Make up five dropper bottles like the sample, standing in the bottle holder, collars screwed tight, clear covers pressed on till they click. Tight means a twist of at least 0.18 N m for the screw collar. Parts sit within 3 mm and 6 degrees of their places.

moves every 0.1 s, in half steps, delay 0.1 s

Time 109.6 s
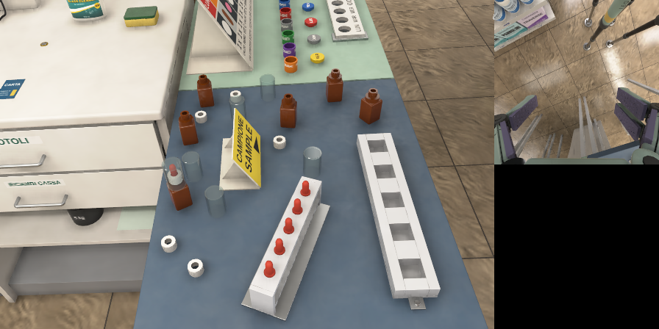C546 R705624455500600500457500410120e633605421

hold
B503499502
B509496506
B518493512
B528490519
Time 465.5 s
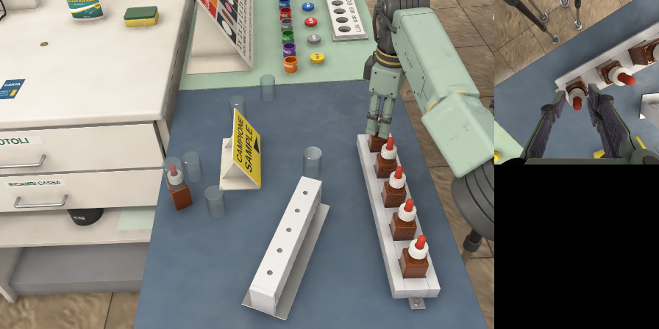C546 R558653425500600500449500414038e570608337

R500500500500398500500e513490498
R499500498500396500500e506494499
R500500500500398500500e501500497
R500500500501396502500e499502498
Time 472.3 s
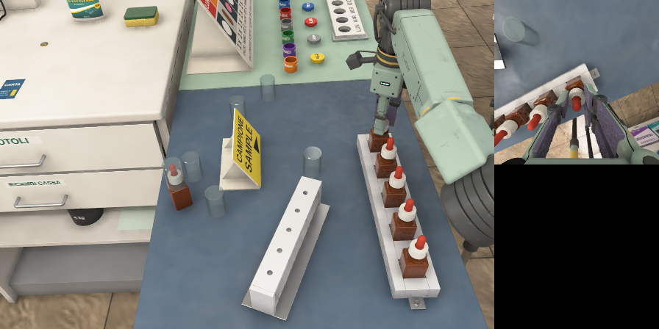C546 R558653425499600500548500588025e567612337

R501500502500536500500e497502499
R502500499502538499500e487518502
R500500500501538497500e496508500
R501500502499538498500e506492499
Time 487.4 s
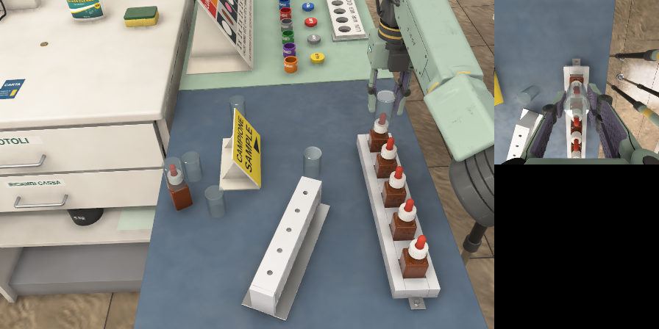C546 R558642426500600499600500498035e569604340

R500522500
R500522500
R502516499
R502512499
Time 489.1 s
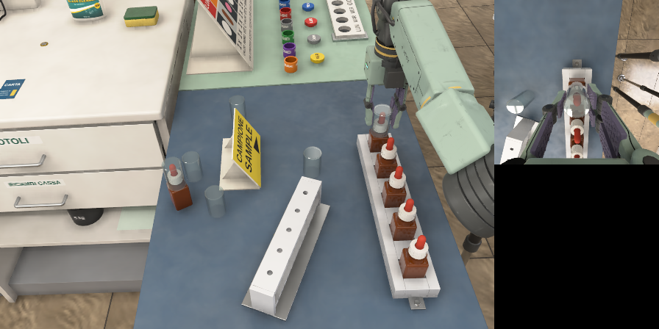C546 R557650426500600499600500498035e568608339

hold
R500502500
hold
R502504499
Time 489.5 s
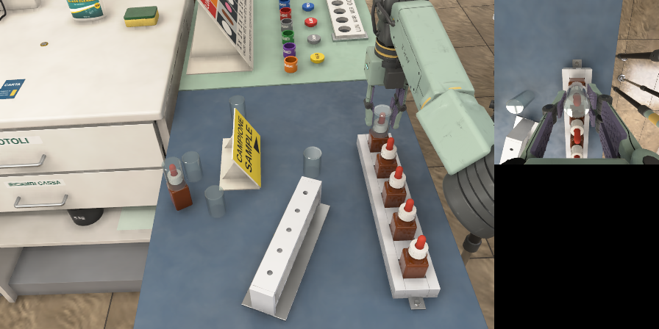C546 R557650426500600499600500498035e568608339

R502504499
R502504499
R502506499
R502508499
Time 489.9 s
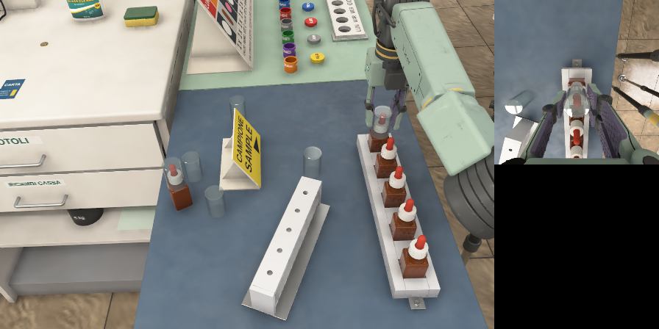C546 R557651426500600499600500498035e568608338

hold
R499510498
hold
R502510499500500500500
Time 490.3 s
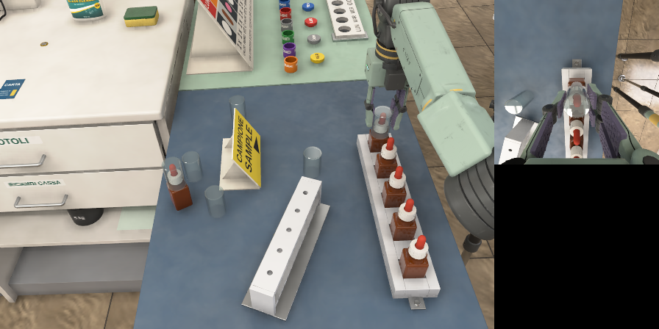C546 R557651426500600500600500498035e568609338

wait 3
R500512500
R500514500
R502516499
R501518497
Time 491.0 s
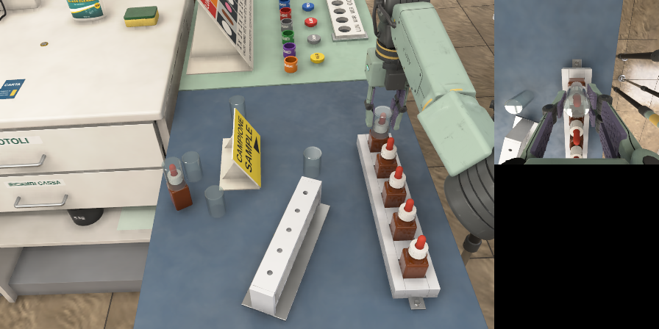C546 R558651426500600500600500498035e568609338

hold
R501520497
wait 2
R499518498
R499514498
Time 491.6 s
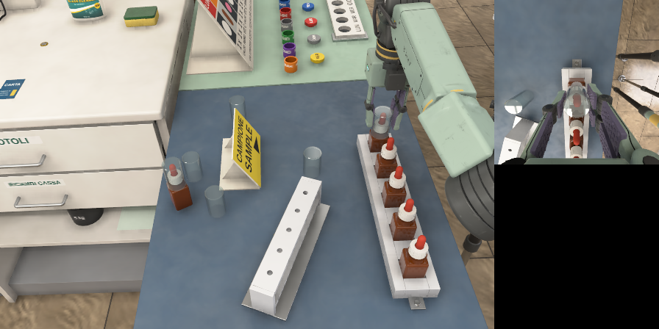C546 R558651426500600500600500499035e568609338

R499510498
R499504498
R499498498
R499494498
R500492500
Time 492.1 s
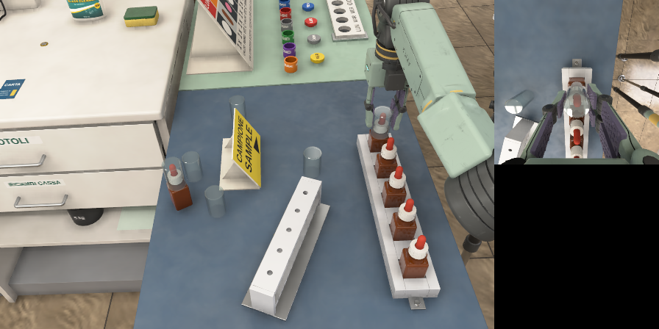C546 R557651426500600500600500498035e568609338

R500492500
hold
hold
hold
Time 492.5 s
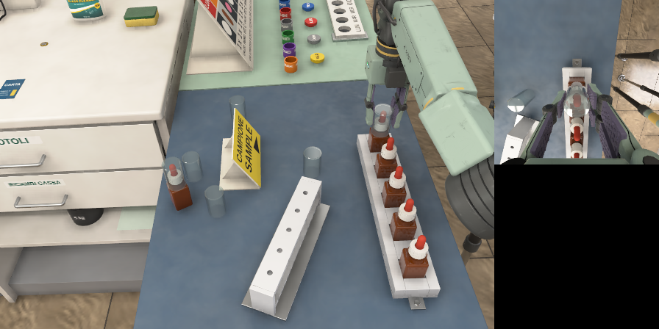C546 R557649425500600500600500498035e568608338

R500502500
R500504500
R500506500
R500508500
R500508500
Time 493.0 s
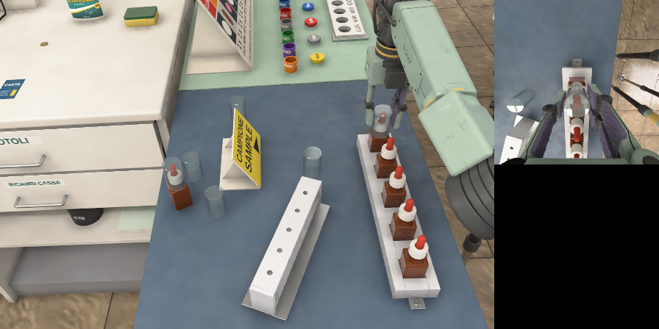C546 R557650425500600500600500498035e568608338

R500506500
hold
hold
R500504500500500500516
hold
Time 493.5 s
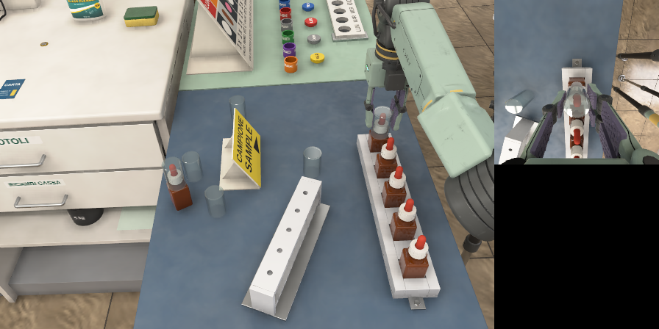C546 R557651425500600500600500498035e568609338

hold
hold
hold
hold
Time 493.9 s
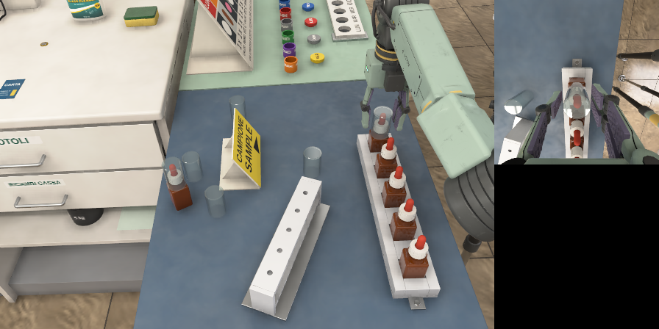C546 R557651426500600500600500498050e568609338

hold
hold
R501484502
R499466503
R500450500
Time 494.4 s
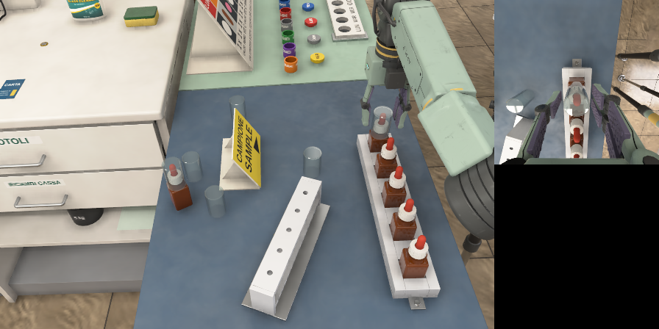C546 R557649426500600500600500498052e568608338

R496442500500498500500
R467452514
R439472530
R423488542
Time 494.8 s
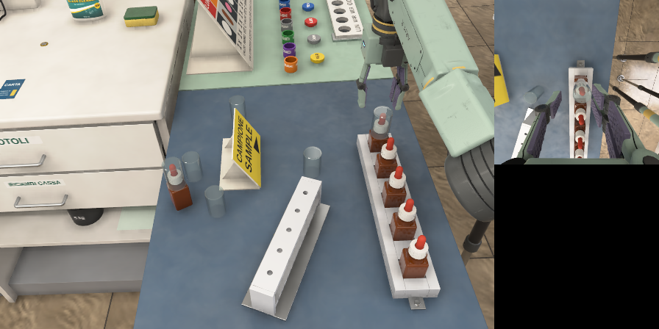C546 R553638428500600500600500499052e567603341

R420496546
R420500546
R420500546
R419498549
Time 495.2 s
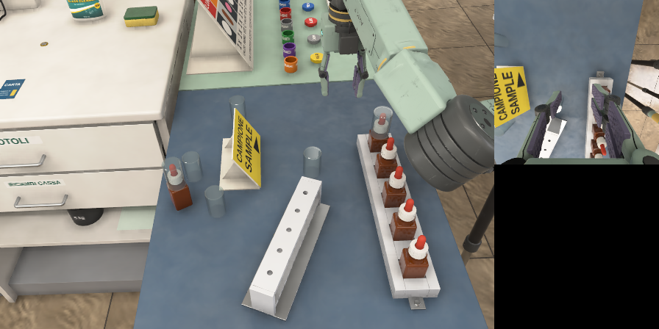C546 R538637436501600499600499499052e558600352

R417498549
R416500550
R416504548
R418506547
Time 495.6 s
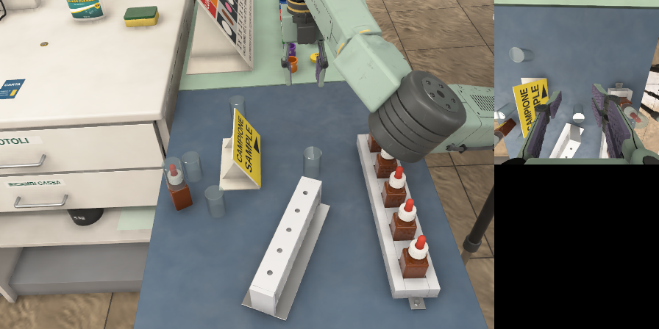C546 R520636446501600499600499499052e548599364

R419508544
R418516542
R420526541
R418534538
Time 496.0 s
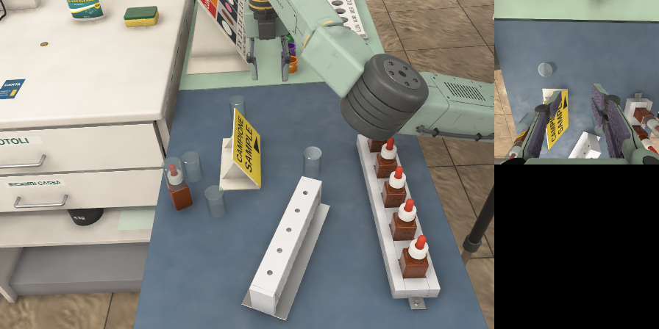C546 R500639457501600499600499499052e541601378

R420538533
R434546524
R452552517
R473548509
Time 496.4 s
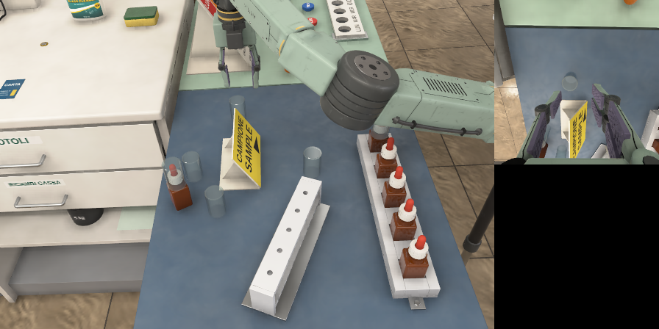C546 R486646462501600499600499499052e535606390

R488540503
R498524501
hold
hold
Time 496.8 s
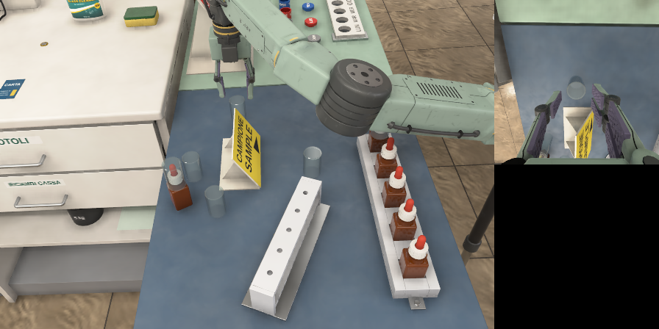C546 R482654463500600499600500499052e533610391

hold
R500508500
R497516499
R497526499
R500532500
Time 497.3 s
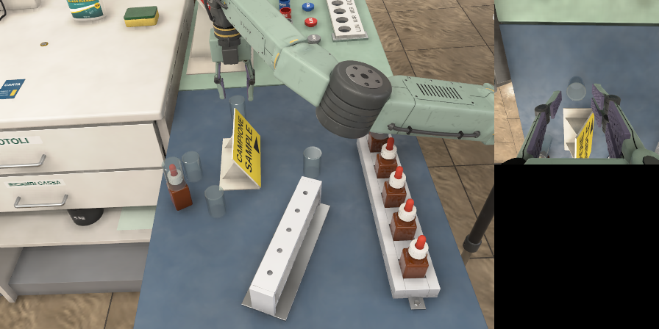C546 R482656463500600500600500499052e533611390

R500534500
R500532500
R501528502
R501520502
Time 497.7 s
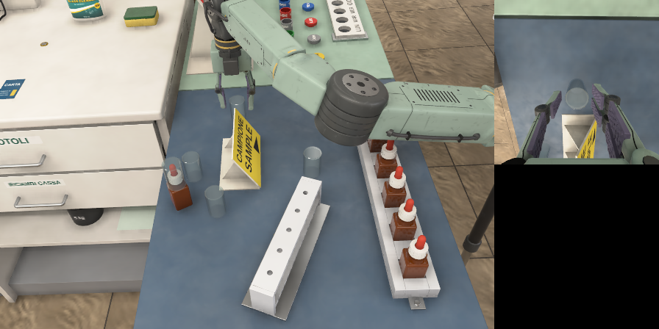C546 R482663463500600500600500499052e532614389

hold
R500502500
R500500500500500500477
hold
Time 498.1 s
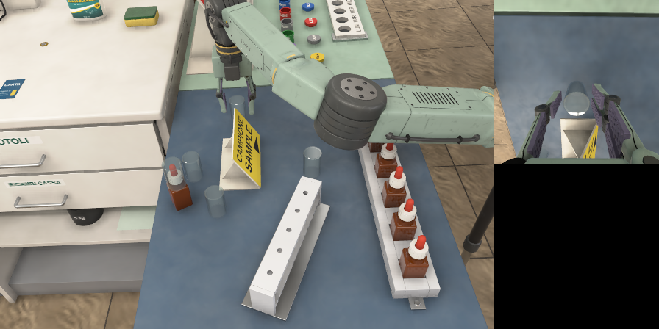C546 R482666464500600500600500499052e532615389

hold
hold
hold
hold
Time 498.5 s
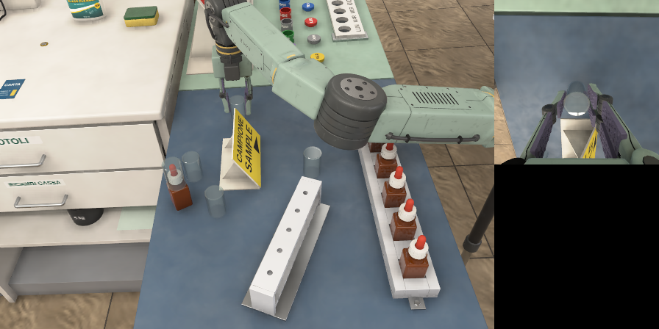C546 R482666464500600500600500499036e532615389

hold
hold
R500500500500500500490
hold
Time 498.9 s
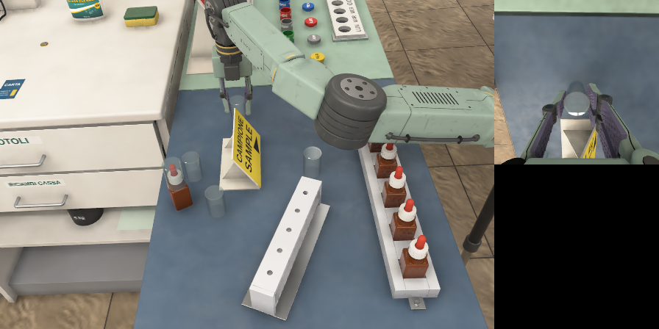C546 R482666464500600500600500499035e532615389

hold
hold
hold
R498486501
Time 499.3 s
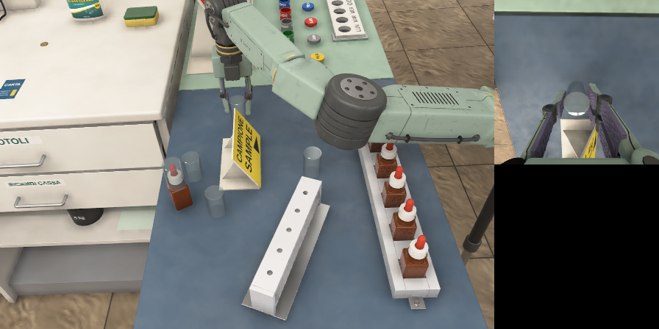C546 R482666464500600500600500499035e532615389

R499468503
R499448503
R501434497
R509424491
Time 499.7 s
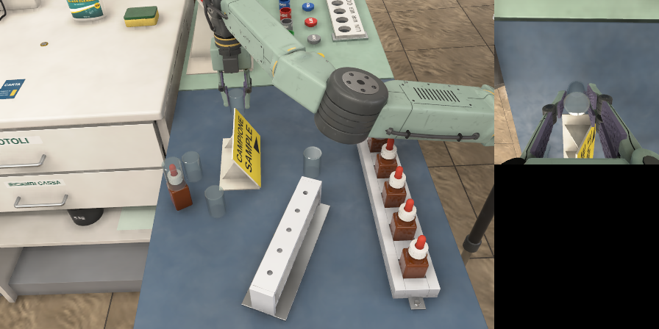C546 R482660464500600500600500499035e533613390

R520424486
R538430477
R555444471
R564450466
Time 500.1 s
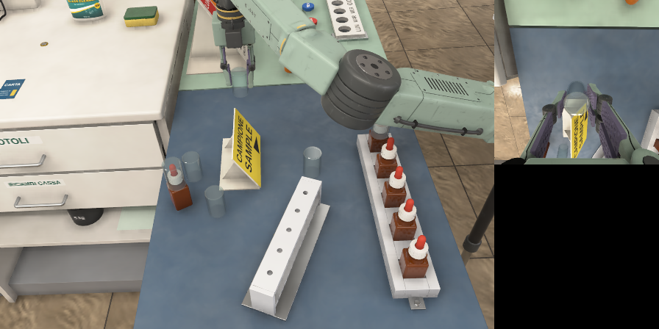C546 R487643461499600500600501499035e536605388

R566454463
R564462458
R567468450
R567480445
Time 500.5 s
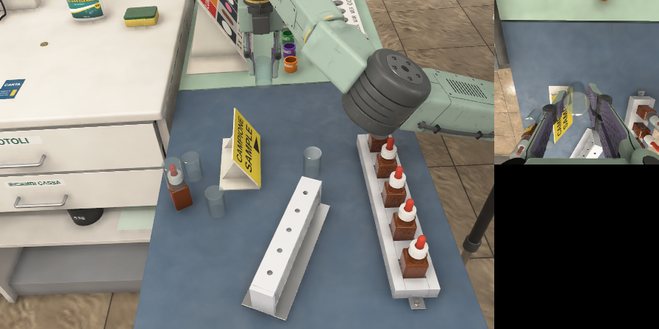C546 R501633453499600500600501499035e542599377

R567490445
R568498444
R568500444
R569500441
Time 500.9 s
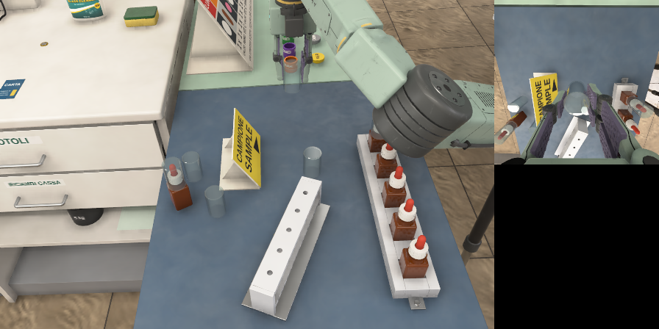C546 R514630443498600500600502499035e551597363

R566498443
R569496441
R571496441
R571496441
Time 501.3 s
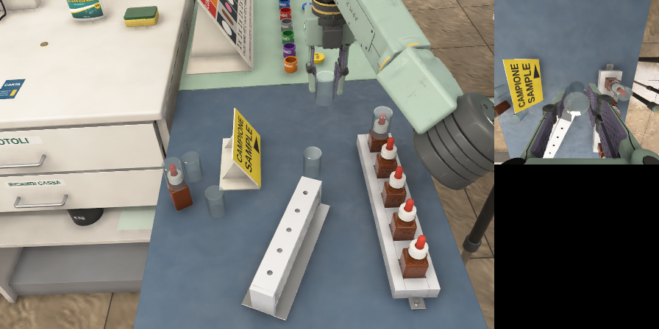C546 R531630429499600500600501499035e561599349

R571494441
R568496440499502498500e559516449
R565500441e580500450
R559506449e581500456
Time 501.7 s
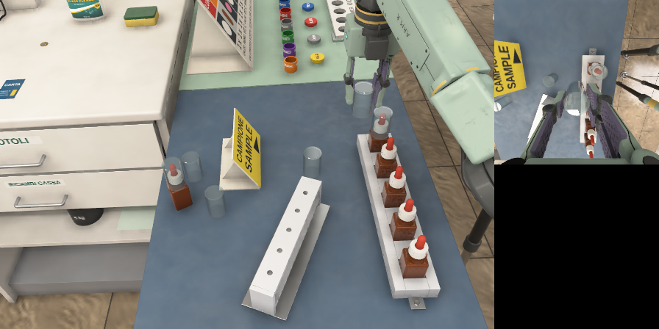C546 R546629416498600500600502499035e574602337

R550512457e575504463
R531524472e562500476
R514532487e538502486
R504522498
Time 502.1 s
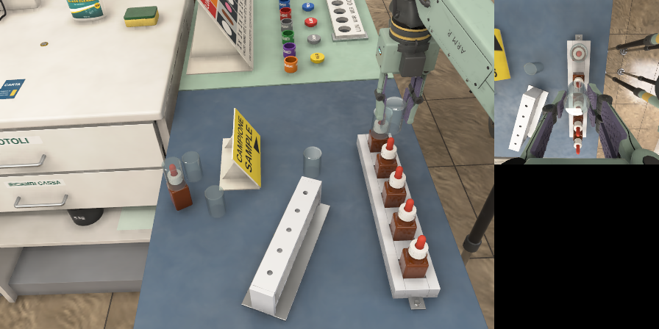C546 R557632407499600499600501498035e591602329

hold
hold
hold
R499504498
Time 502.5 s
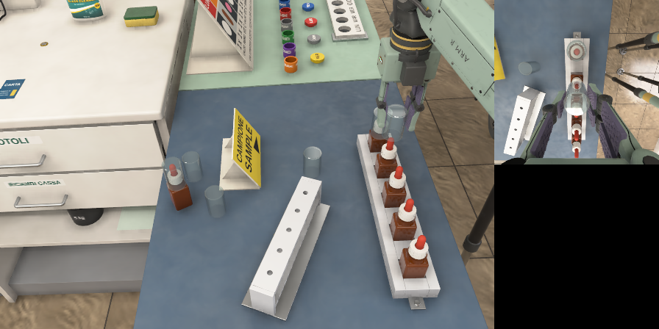C546 R557634406499600499600501498035e592603329

R499510498
R500514500
R500518500
R500524500
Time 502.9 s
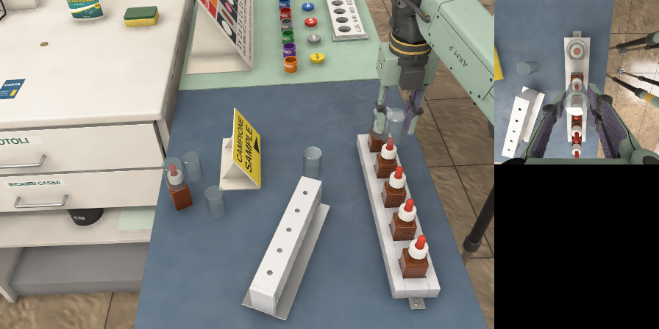C546 R557636406499600499600501498035e592604328

R500526500
R502526499
R503526501
R500522500
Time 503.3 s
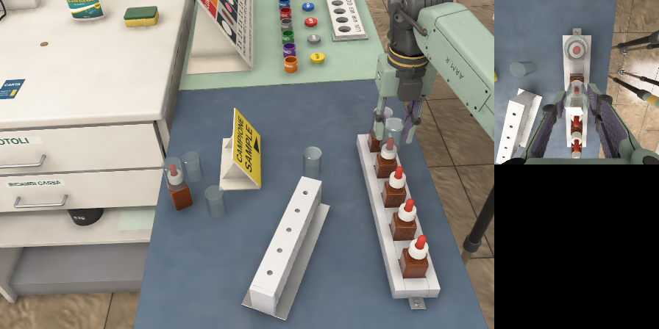C546 R557643406499600499600501498035e592606327

R499518498
R499516498
R500512500
hold
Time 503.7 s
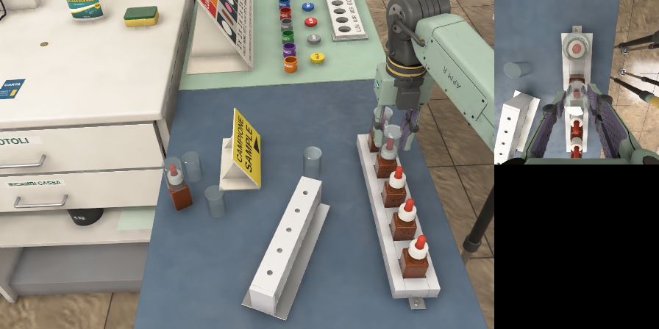C546 R557647406499600499600501498035e592609326

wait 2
R498502501
hold
R500504500
R500506500
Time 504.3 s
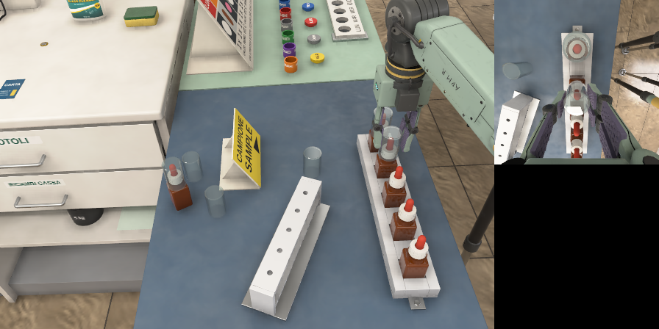C546 R557647406499600499600501498035e592609326

R500508500
R500510500
R500512500500500500500
hold
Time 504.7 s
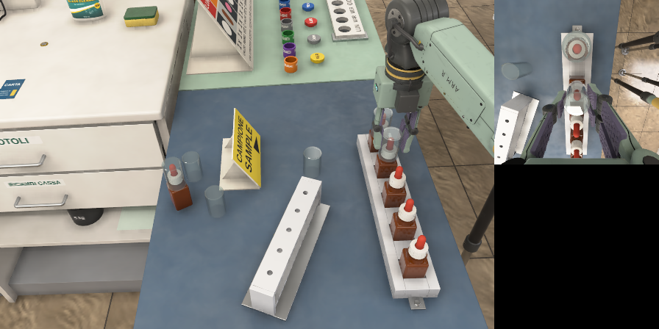C546 R557648406500600500600500498035e592610326

R500514500
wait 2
R500512500
R500510500
R500506500
R501502502
R501500502
